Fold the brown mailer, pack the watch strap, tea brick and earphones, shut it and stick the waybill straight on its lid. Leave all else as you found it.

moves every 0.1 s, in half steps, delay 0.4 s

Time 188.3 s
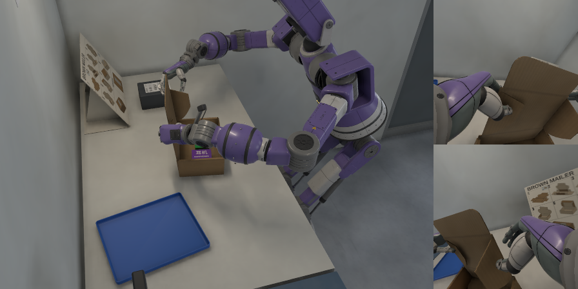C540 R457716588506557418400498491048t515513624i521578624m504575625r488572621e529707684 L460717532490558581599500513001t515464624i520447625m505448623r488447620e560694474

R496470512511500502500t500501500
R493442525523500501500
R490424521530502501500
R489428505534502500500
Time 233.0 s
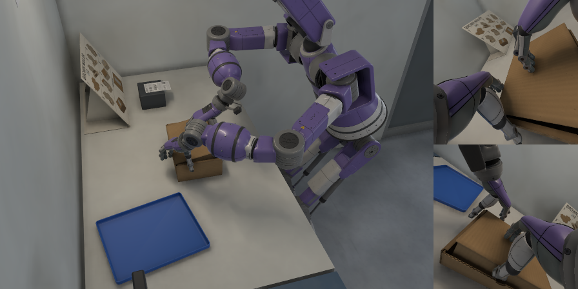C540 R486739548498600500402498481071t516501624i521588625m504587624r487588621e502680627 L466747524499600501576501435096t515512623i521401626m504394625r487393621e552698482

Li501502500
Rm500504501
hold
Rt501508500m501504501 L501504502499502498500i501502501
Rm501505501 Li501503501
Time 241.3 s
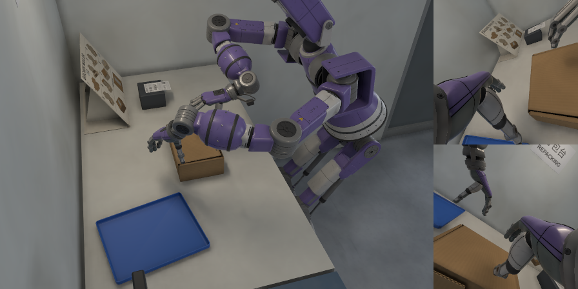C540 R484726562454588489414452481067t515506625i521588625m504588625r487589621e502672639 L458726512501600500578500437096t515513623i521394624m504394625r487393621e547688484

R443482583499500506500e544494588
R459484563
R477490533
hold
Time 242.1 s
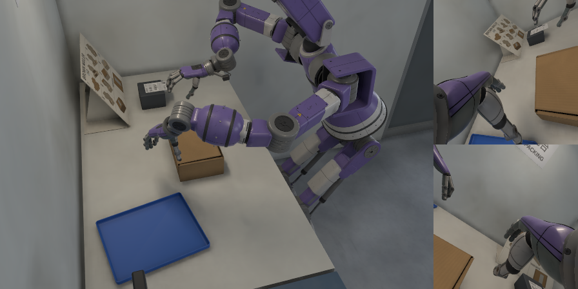C540 R463717591449585488417447481067t515506625i521588625m504588625r487589621e515668674 L457722510500600500578500437096t515513623i521394624m504394625r487393621e545685485

B465500500
B453500500
L509492503 B451500500
B457500500
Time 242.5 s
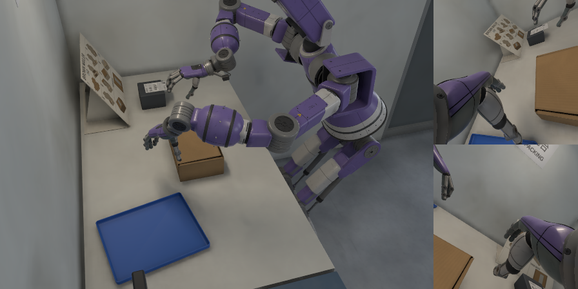C540 R464717591449585488417447481067t515506625i521588625m504588625r487589621e517668674 L457722510501600500578499437096t515513623i521394624m504394625r487393621e548685486

B470500500
hold
hold
hold
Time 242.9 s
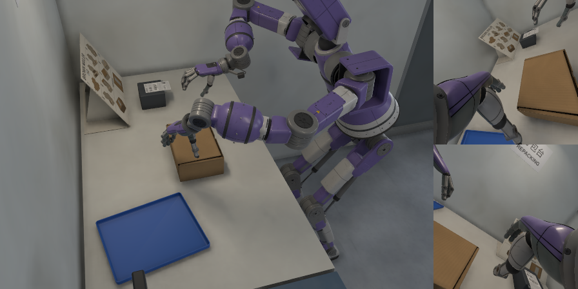C540 R480716595448585488417447481067t515506625i521588625m504588625r487589621e531668678 L474721514500600500578500437096t515513623i521394624m504394625r487393621e562685489

hold
hold
hold
hold
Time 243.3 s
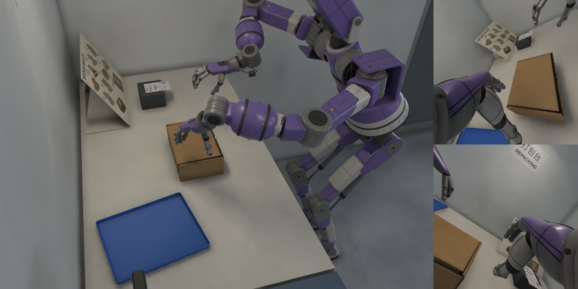C540 R487717596448585488417447481067t515506625i521588625m504588625r487589621e538668680 L480722515500600500578500437096t515513623i521394624m504394625r487393621e569685491

hold
hold
R485504535499500506500i500499500m500499500r500498500
R467510572498500511500t500505500i500493500m500493500r500493500
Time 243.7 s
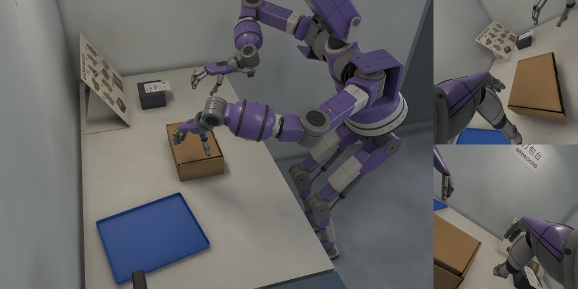C540 R487717596448585488417447481067t515506625i521588625m504588625r487589621e538668680 L480722516500600500578500437096t515513623i521394624m504394625r487393621e569685491

R457514596495498513500t500511500i500488500m500488500r500488500e559530578
R457512596496498515500r500495500e560524573
R456512594496498515500t500503500i500495500m500495500r500495500
R455516590497500514500t500503500i500498500m500498500r500497500
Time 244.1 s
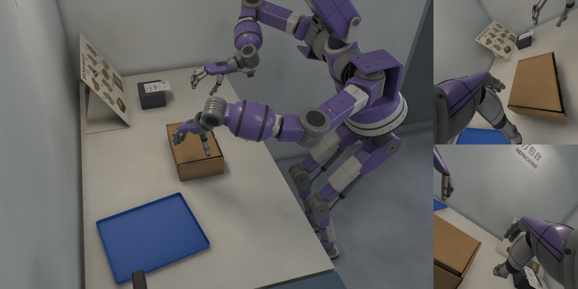C540 R486717598447584488418446481067t515506625i521588625m504588625r487588621e540668682 L480722515500600500578500437096t515513623i521394624m504394625r487393621e569685491

R454518595496500515500i500497500m500499500
R456518598496500515500t501515497i500490498m500495499
R459516599495498513500t500501500i500499500m499500500e546516531
R456514598496498515500t500499500i500503500m500501500
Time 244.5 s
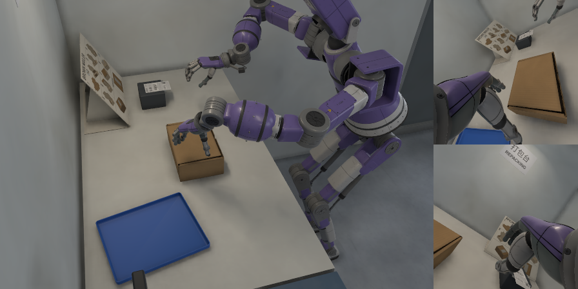C540 R477719617439578485424438482046t515515625i521577625m504576625r487579621e552674696 L480722516500600500578500437096t515513623i521394624m504394625r487393621e569685491

R457512593496498515500
R463512584496500512500
R476506556498500508500
hold
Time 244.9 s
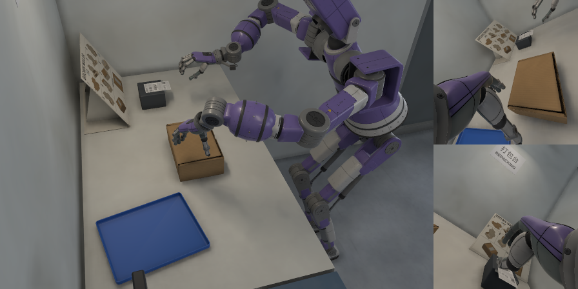C540 R468723637432571483431430483033t515524623i521570624m504573625r487576621e562680704 L480722516500600500578500437096t515513623i521394624m504394625r487393621e569685491

hold
hold
R500500500
hold
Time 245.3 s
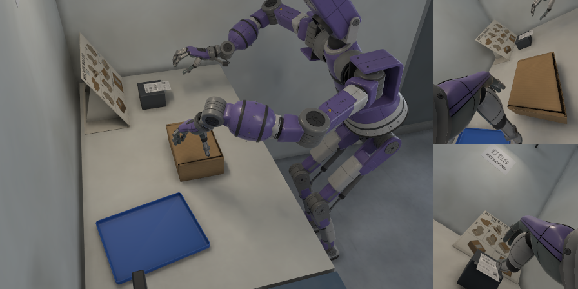C540 R460724653426565481437424484042t515518624i521576625m504576625r487576621e566682707 L480722516501600500578500437096t515513623i521394624m504394625r487393621e569685491

R496518501
R487552502
R482580503e461514476
R482588503
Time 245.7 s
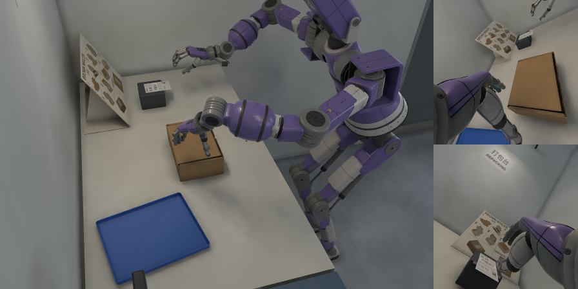C540 R460724653426565481437424484042t515518624i521576625m504576625r487576621e566682707 L480722515500600500578500437096t515513623i521394624m504394625r487393621e569685491

R471576501
R449556494
R440536491
R450514491500502500500
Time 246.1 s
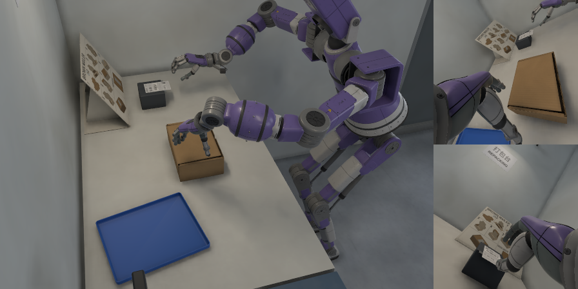C540 R457738654426565481437424484042t515518624i521576625m504576625r487576621e560685702 L480722516500600500578500437096t515513623i521394624m504394625r487393621e569685491

R469502494
hold
hold
hold
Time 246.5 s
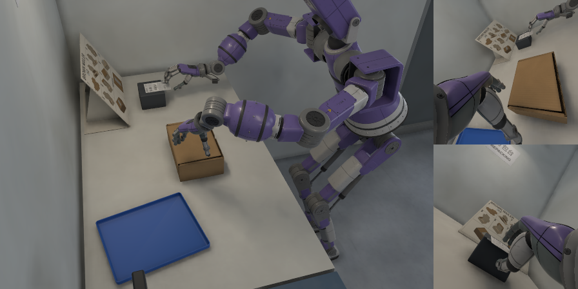C540 R448746653426565481437424484043t515518624i521576625m504576625r487576621e552690696 L480722515500600500578499437096t515513623i521394624m504394625r487393621e569685491

R498500501t500505500i500496500m500496500r500495500
hold
Rt500505500i500496500m500496500r500495500
Rt500504500i500496500m500496500r500495500
Rt500504500i500496500m500496500r500496500
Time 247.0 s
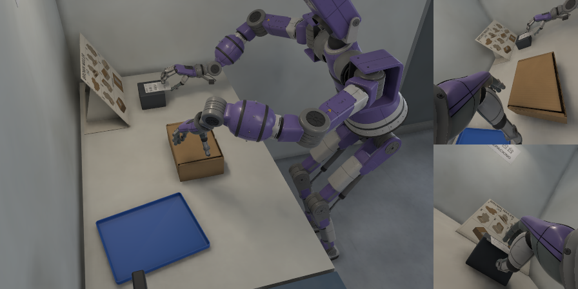C540 R445746652426565481437424484042t515518624i521576625m504576625r487576621e549691693 L480722515500600500578500437096t515513623i521394624m504394625r487393621e569685491

Rt500504500i500496500m500496500r500495500
Rt500504500i500496500m500496500r500495500
Rt500504500i500496500m500496500
Rt500504500i500496500m500496500r500495500
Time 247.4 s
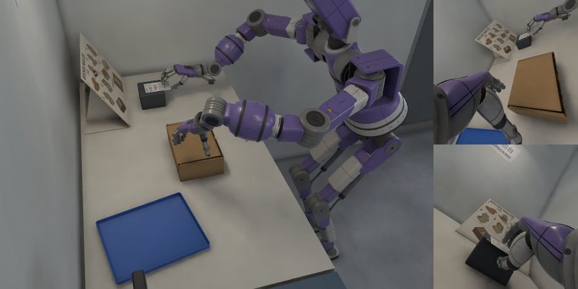C540 R445746652426565482437424484031t515524624i521570625m504570625r487569621e549691693 L480722515500600500578500437096t515513623i521394624m504394625r487393621e569685491

Rt500504500i500496500m500496500r500495500
Rt500504500i500496500m500496500
Rt500504500i500496500m500496500r500495500
Rt500504500i500495500m500496500r500495500
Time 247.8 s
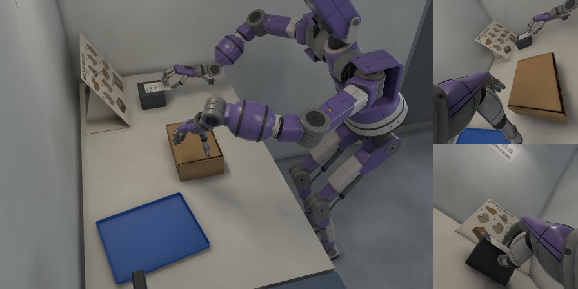C540 R445746652426565482437424484021t515529624i521565625m504565625r487564621e549691693 L480722516500600500578500437096t515513623i521394624m504394625r487393621e569685491

Rt500504500i500495500m500496500r500495500
Rt500505500i500495500m500495500r500495500
Rt500505500i500495500m500495500r500495500
Rt500502499i500499499m500500499r500498500
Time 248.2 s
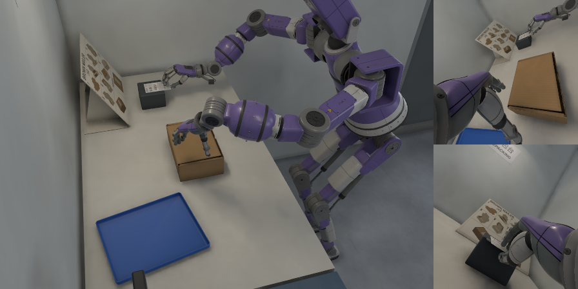C540 R445746652426565482437424484013t515533624i521561625m504561625r487559621e549691693 L480722515500600500578500437096t515513623i521394624m504394625r487393621e569685491

Rt500508497i499497498m500499498r501498499
Rt501513495i499495497m500497498
Rt501514495i499493498r501497499
Ri500494498
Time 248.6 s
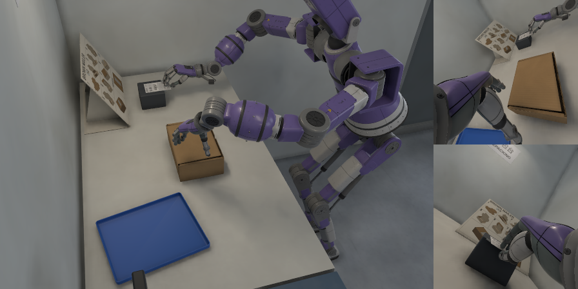C540 R445745652426564482437424484006t515536625i521556626m504557626r487553622e549691693 L480722515500600500578500437096t515513623i521394624m504394625r487393621e569685491

Rt501510496m500496498
Rr501496498
Ri500494498
hold
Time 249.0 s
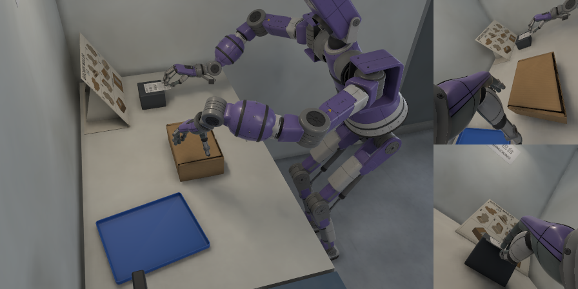C540 R445745652425564482438423484001t515540623i520555625m504557625r487554622e549690693 L480722515500600500578500437096t515513623i521394624m504394625r487393621e569685491

hold
hold
hold
hold
R503490501 L487506506508502509500t500489502i500505501m500506500r500507500
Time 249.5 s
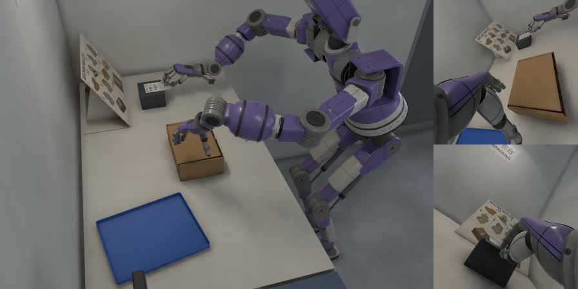C540 R445745652425564482438423484000t516540623i521555625m504556624r488553622e549690693 L480722515500600500578500437096t515513623i521394624m504394625r487393621e569685491

R506472501 L475510513515506519500t500483502i500511501m500511500r500512500
R515446504 L470516516520508522500t500484501i500512501m500512500r500513500
R525424507t500507498i499494498r499500500 L470514516522508524500t500489500i500512500m500512500r500513500
R526410506 L471514515522508524500t500490500i500511500m500512500r500513500
R524414500 L471514515522508524500t500487500i500511500m500512500r500513500
R520422486i500494497m500497499 L471516515522508524500i500511500m500512500r500512500
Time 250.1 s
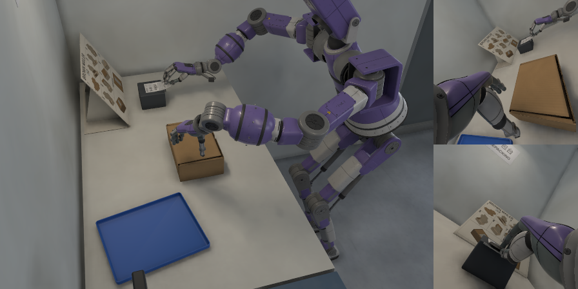C540 R446742653426565482437424484000t516542622i521554625m504555623r488551621e550689694 L477723517493600507576510435083t515500625i521403626m504402625r488402621e569687491

R515436473i500493497 L475514513518506522500t500497500i500504500m500505500r500505500
R507460475r501499500 L482508510513504515500t500498500i500505500m500505500r500504500
Lt500497499m500502499
R500500500 Lt501482497i500511499m500506499
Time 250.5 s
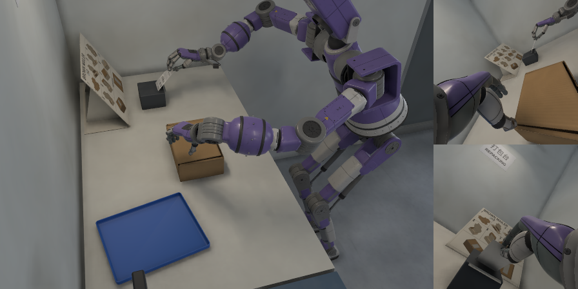C540 R451723653426565482437424485000t515543623i521554625m504555624r487551621e560682703 L469726522476594525567535435051t515484625i521419626m504418626r488420621e568696495

Lt500498500i500502500m500501500
R503498493 Lt500503501m500501501
R511490460
R521480422e477486484
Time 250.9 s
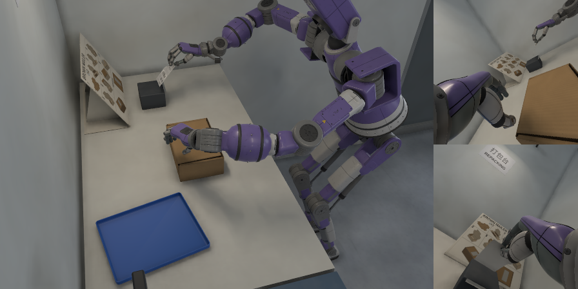C540 R452718650426565482437424484000t515543623i521554624m504555624r488551621e561681703 L467727523470590531563543436040t515479624i521425625m504423625r488424621e567699497

R528478400499500503500e467482477 Lt500502500
R531482393e458486468
R531492393499500503500e454492462
R531492391e446494450
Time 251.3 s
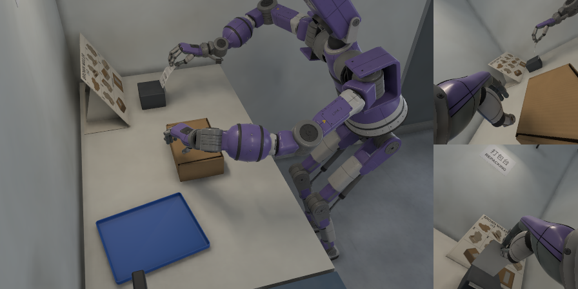C540 R454716642426565481437424485000t515543623i521554624m504554624r488551621e559680702 L467727523470590530564543436042t515481625i521425626m504424626r488424621e567699497

R533496390499498503500e443494442
R534502391499498503500e443500435
R533500394498500504500e444504430
R535504396499500503500e446504426
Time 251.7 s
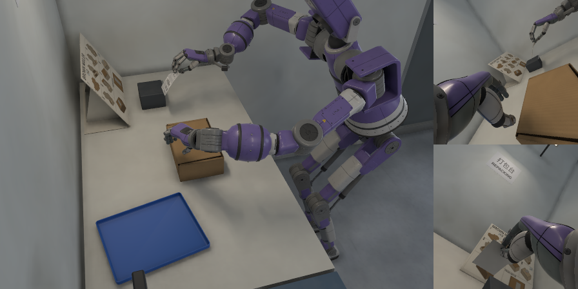C540 R461713620424563481439422485000t515543623i521554624m504554624r488551621e549678694 L467727523470590531563543436043t515482625i521425626m504424626r488424621e567698497

R532506392499500503500i499494498m500496498e447510417
R530504392501500504500e450510408
R531512393499500503500e457518403
R530516396499500503500e464520403
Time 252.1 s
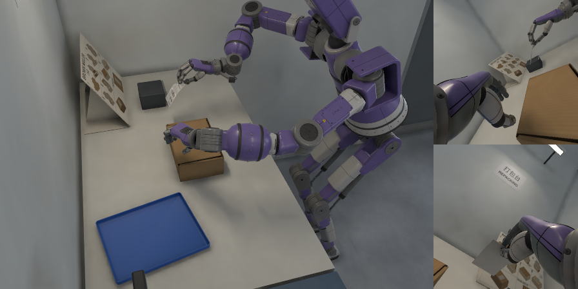C540 R466713601423561480440421486000t515543623i521554624m504554624r488551621e541677684 L467727523470590531564543436043t515482625i521425626m504424626r488424621e567699497

R529514395498500504500e470522394
R527512396e479522396
R531510391499500503500e485520391
R530510399e494520400
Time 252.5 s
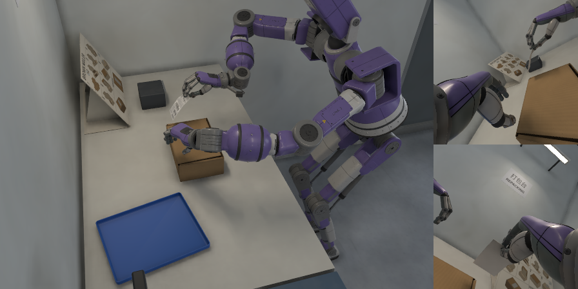C540 R473715577422559480442420485000t515542623i521554625m504554623r488551621e529681661 L467727523470590530564543436043t515482625i521425626m504424626r488424621e567699497

R521506432e498514438
Re500506476
hold
hold
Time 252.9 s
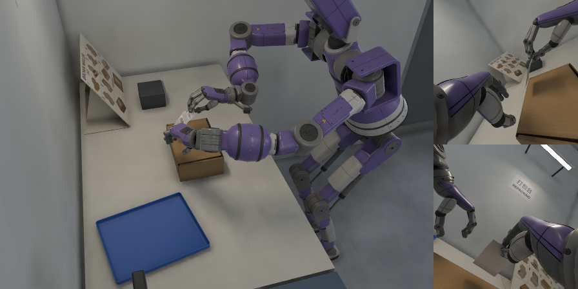C540 R478717558421558480444418486000t515542623i521554625m504554623r488551621e526684645 L467727523470590530564543436043t515482625i521425626m504424626r488424621e567699497

R499512498501498502500
R495528496503496501500
R495538496503496501500
R497536499503498501500
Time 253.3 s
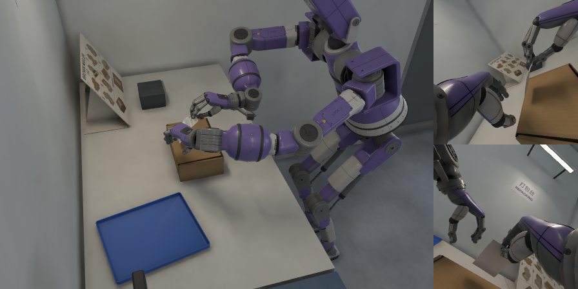C540 R480718552421558480444418486000t515542623i521554625m504554623r488551621e525686637 L467727523470590530564543436043t515482625i521425626m504424626r488424621e567699497

R508534502503498501500e502512496
R516528506
R523526506
R522528507 L500502507
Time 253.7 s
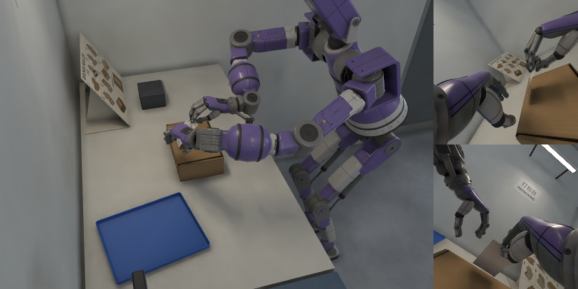C540 R479724551421558480445418483000t515542623i521554625m504554623r488551621e526690636 L467727523470590530564543436043t515482625i521425626m504424626r488424621e567699497

R521528505 L496502539
R518530505 L490504577
R515532504e503516493 L489508603e488508518
R509530506 L490514605
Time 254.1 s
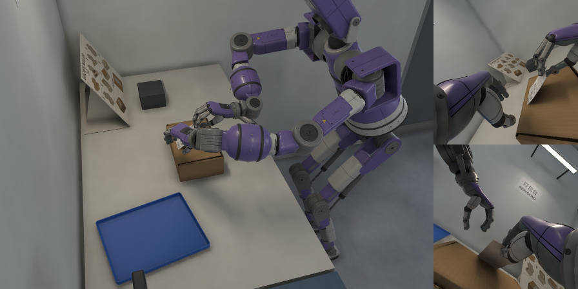C540 R483730552421558480445418483000t515542623i521554625m504554623r488551621e526693636 L467727524470590531564543436043t515482625i521425626m504424626r488424621e567699497

R507520503 L492532598
L494548579
Rt500506498i500493497m501496498 L497550551
L499538520
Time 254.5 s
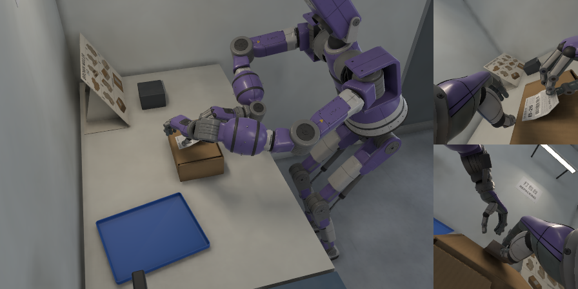C540 R486735553421558480445418482000t515542623i521554625m504554623r488551621e527696635 L465729539470591530564542436043t515482625i521425626m504424626r488424621e566701499

L499522503
hold
L500510500
hold
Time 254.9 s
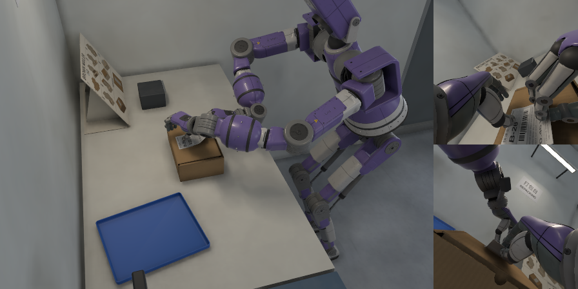C540 R487737553421558480445418482000t515542623i521553624m504553623r488551621e527697635 L464738553470590531564543436042t515481625i521425626m504424626r488424621e564706505

Lt500503500
hold
Rt500503499i499497499m500498499
Rt499500500i500499500m500499500 Lt500505501
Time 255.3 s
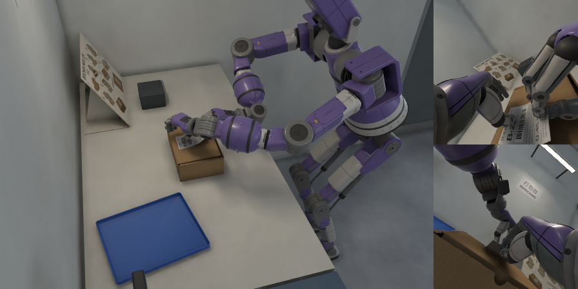C540 R487737553421558480445418482000t515542623i521553624m505553623r488551621e527697635 L464738553470590530564543436040t515480624i521425626m504424626r488424621e564706505

Rt500499500i500501500m500501500r500501500
Rt500498500i500502500m500502500r500502500
Rt500498500i500503500m500503500r500503500 Lt500506501
Rt500497500i500503500m500504500r500504500
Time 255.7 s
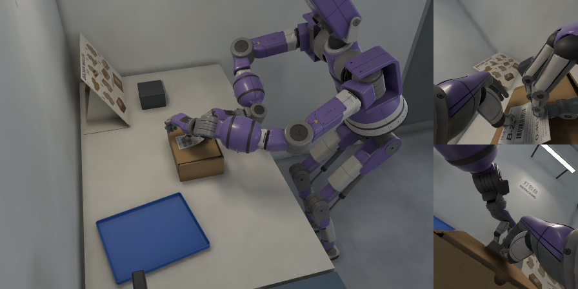C540 R487737553421558480445418482000t515541623i521553625m504553623r488551621e527697635 L464738553470590530564543436040t515480624i521425626m504424626r488424621e564706505

Rt500491501i500507501m500507501r500510500 Lt500507501
Rt500489501i500507501m500507502r500510501
Rt500488501i500506501r499509501
Rt499491500m500503501 L500510500t500507500
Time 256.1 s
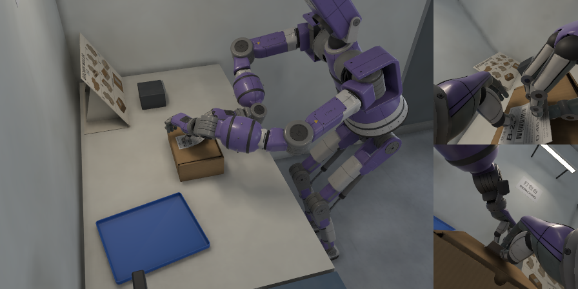C540 R487737553421558480445418482002t515539623i521556625m504556623r488553621e527697635 L464738553470590530564543436041t515480624i521425626m504424626r488424621e564706505

Ri500502500 Lt500508500
hold
Rt499499500m500501500
hold
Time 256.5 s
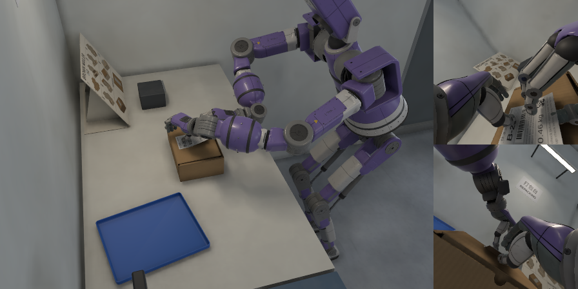C540 R487737553421558480445418482020t516528624i521563626m504563625r488564622e527697635 L464738553470590530564543436041t515481625i521425626m504424626r488424621e564706505

Rt499500501 Lt500508501
Rt499501501
Rt499502501
Rt499502500
Rt500503500
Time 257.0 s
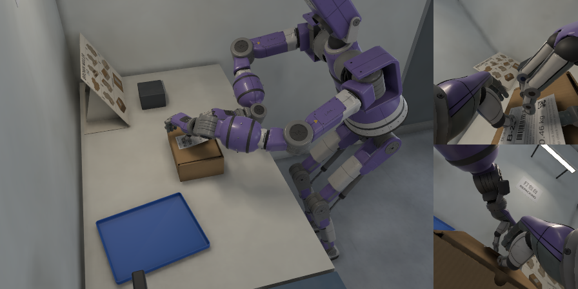C540 R487737553421558480445418483024t515525624i521564626m504564625r487565622e527697635 L464738553470590530564543436042t515481624i521425626m504424626r488424621e564706505

R497502499t501502499
hold
Lt500508501
Lt500509501
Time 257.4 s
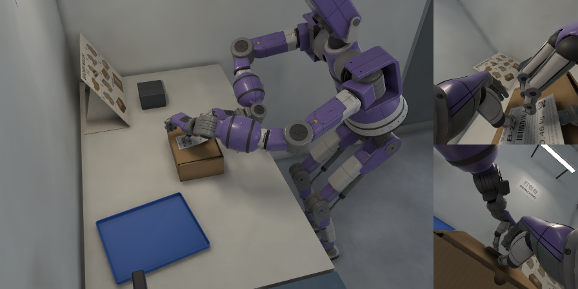C540 R487737553421558480445418482023t514527625i521564626m504565625r487565622e527697635 L464738553470590531564543436042t515482624i521425626m504424626r488424621e563706505

hold
R500500500
R508500502 Lt500509500
R518502505
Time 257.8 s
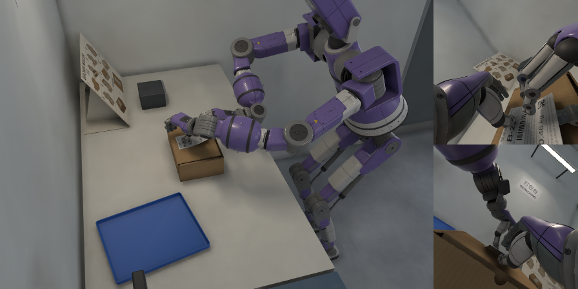C540 R487737553421558480445418482021t515529624i521564626m504565625r487565622e527697635 L464738553470590531564543436042t515482625i521425626m504424626r488424621e563706505

R523504506
R526504509
R544502521e500502507
R556498539e499500520
R534490569e499488554
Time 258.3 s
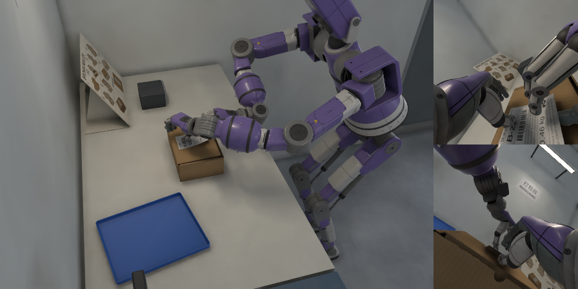C540 R490737554421558480445418482021t515529624i521564626m504565625r487565622e527698635 L464738553470590531563543436042t515482624i521425626m504424626r488424621e563706505

R496484596 L504508499
R470476608e513478620 L518496502
R464474610 L536486507
R466476612 L546488510e530494455
